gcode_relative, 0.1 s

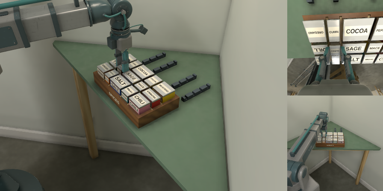R 582 300 97, 0 0 -100, 69 -72 0, 29. Camera 782 -543 711, -11 74 -66, 99 14 0

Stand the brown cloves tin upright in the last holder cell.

G91 G1 X0.0 Y0.0 Z0.0 A0.0 B0.0 C0.0 S43.9
